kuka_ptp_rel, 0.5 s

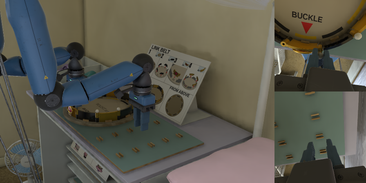R joints 11 2 107 0 -109 -11, 436 -286 112, 0 0 -100, 0 -100 0, 30. L joints -30 -6 113 0 -106 30, 350 62 94, 0 0 -100, 0 -100 0, 13. Torso joints 723. Base. Camera -214 -1191 648, 54 77 -34, 82 -57 2

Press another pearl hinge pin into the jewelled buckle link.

L: PTP_REL {A1 0.02, A2 -0.09, A3 -0.82, A4 0.00, A5 0.90, A6 -0.02}
L: GRIP(0.2)
